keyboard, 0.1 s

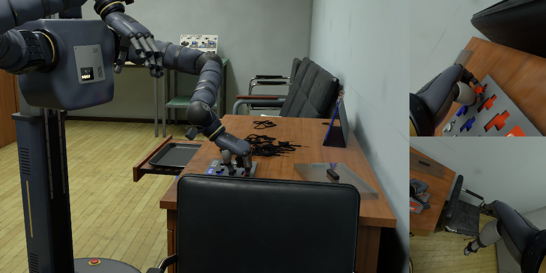R -155 117 1109, 0 100 0, 89 0 -46, 96, tips 15 -12 123, 21 106 124, 4 106 125, -13 107 122, -28 104 102. L 108 444 1292, 19 98 8, -89 14 43, 6, tips 15 -32 125, 15 -62 126, 7 -45 65, -10 -42 58, -22 -41 53. Base. Camera 1234, 0 24 97, 100 -1 0

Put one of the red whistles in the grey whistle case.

L> d1 f1 k1 j2 x6 middle -1 1 1
